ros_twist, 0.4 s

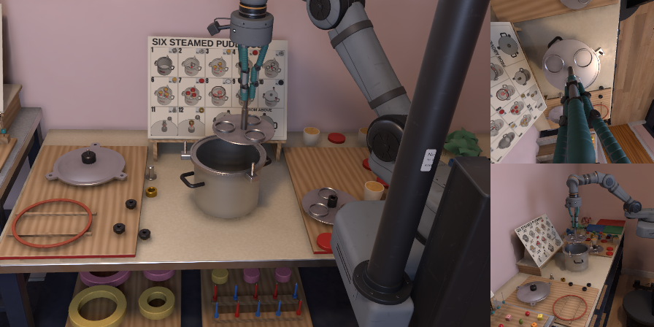R 572 313 318, 0 0 -100, -84 -54 0, 12. Base. Camera -600 474 864, 83 -12 -54, -10 -99 7

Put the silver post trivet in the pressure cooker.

twist: {linear: {x: -0.030, y: 0.079, z: -0.050}, angular: {x: -0.01, y: 0.00, z: -0.10}}
gripper: {position: 0.009}
cmd_vel: {linear: {x: 0.000, y: 0.000}, angular: {z: 0.000}}
